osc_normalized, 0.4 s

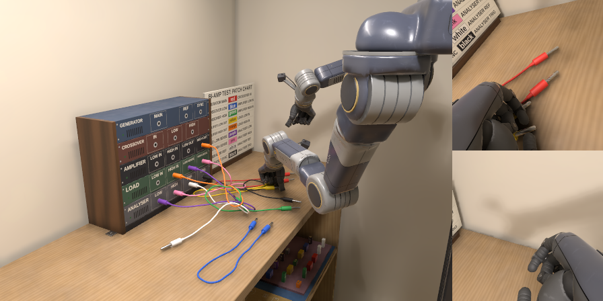R 472 -436 1007, 43 -4 -90, -8 -100 0, 12, tips 17 28 107, 17 66 108, 7 44 74, -10 41 66, -21 39 59. L 438 -260 821, -16 -15 -98, -68 74 0, 5, tips 17 -32 106, 18 -61 107, 7 -44 72, -10 -40 64, -22 -40 57. Base. Camera -5 840 1311, 49 -82 -28, -86 -51 -1

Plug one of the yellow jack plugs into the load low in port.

[0.000, 0.000, 0.000, 0.000, 0.000, 0.000, 0.74, 0.000, 0.000, 0.000, 0.000, 0.000, 0.000, 0.000, 0.000, 0.000, 0.000, 0.000, 0.000, 0.000, 0.000, 0.000, -0.013, 0.009, -0.035, 0.000, 0.000, 0.000, 0.80, -0.001, -0.003, -0.010, -0.010, -0.001, -0.001, 0.000, 0.001, 0.001, 0.000, -0.001, 0.011, 0.004, 0.007, 0.013, 0.000, 0.000, 0.000]
